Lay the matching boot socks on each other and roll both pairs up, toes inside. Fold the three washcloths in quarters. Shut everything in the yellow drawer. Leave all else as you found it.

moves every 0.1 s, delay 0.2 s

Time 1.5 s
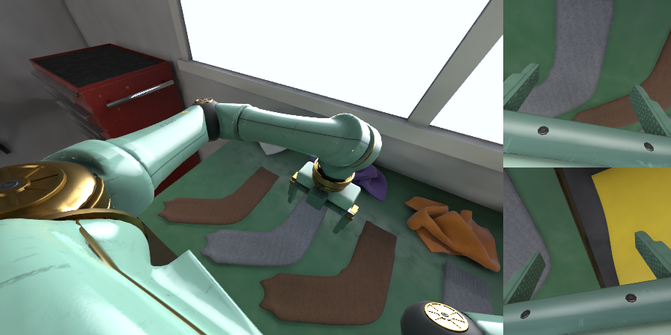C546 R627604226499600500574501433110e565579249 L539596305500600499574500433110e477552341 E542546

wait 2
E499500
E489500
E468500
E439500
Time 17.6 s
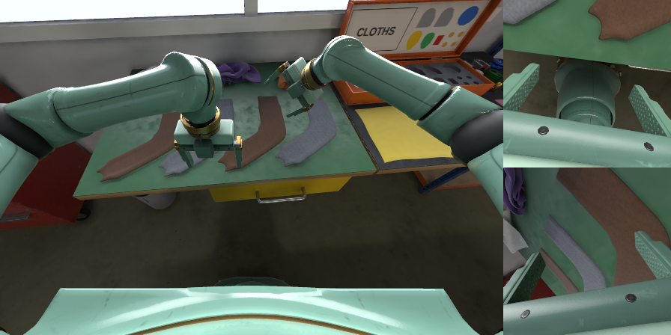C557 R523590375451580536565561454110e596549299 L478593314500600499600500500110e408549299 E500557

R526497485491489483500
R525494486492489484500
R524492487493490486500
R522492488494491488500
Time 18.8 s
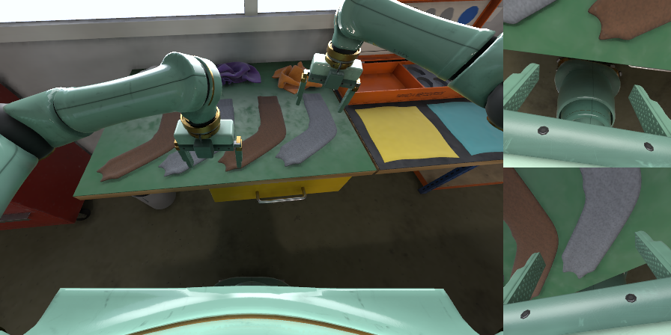C557 R550584360496600501598504479110e595533302 L478593314500600499600500500110e408549299 E500557

hold
hold
R500500499
hold
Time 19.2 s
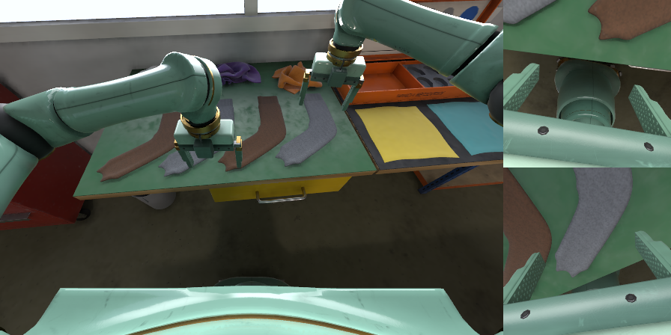C557 R551583360499600499598501481110e595532302 L478593314500600499600500500110e408549299 E500557

hold
R500499498
hold
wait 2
B500500501
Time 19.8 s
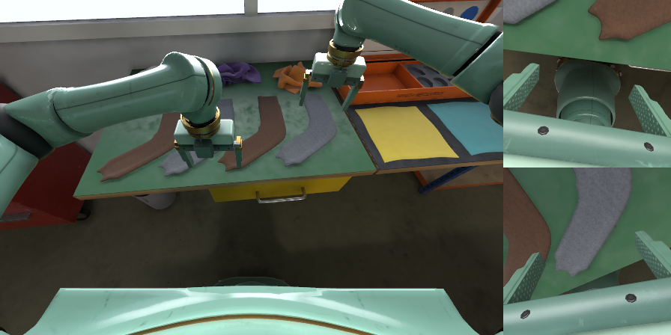C557 R551583360499600499598501481110e595532302 L478593314500600499600500500110e408549299 E500557

B503499503
B506497507
B509496511
B512495514
B515494517
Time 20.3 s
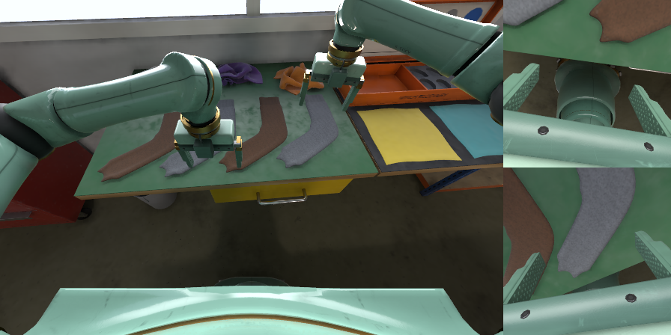C557 R551583360499600499598501481110e595532301 L478593314500600499600500500110e408549299 E500557

B517493520
B519492522
B521491524
B522491525
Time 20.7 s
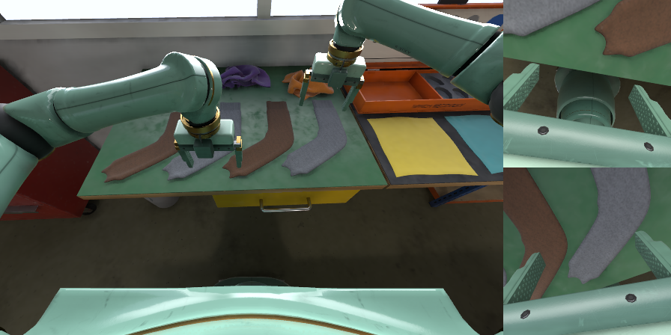C557 R551583360499600499598501481110e596532300 L478593314500600499600500500110e409549299 E500557

B522491526
B523491527
B523491526
B522491525
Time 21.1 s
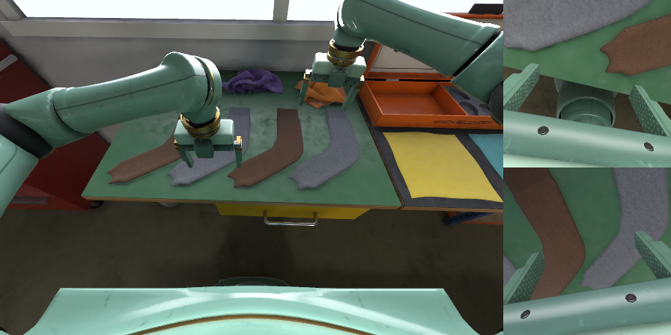C557 R551583360499600499598501481110e596532300 L478593314500600499600500500110e409549299 E500557

B521491525
B519492523
B517493520
B515494517
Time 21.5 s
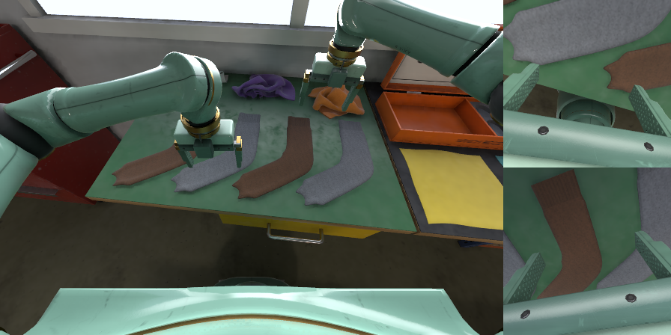C557 R551583360499600499598501481110e595532300 L478593314500600499600500500110e408549299 E500557

B513495514
B510496511
B507497508
hold
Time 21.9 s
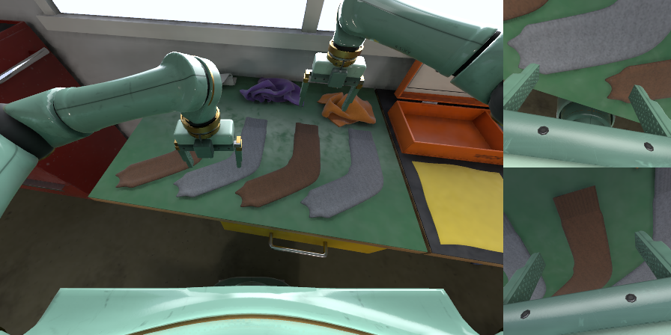C557 R551583360499600499598501481110e595532301 L478593314500600499600500500110e408549299 E500557

hold
hold
hold
hold
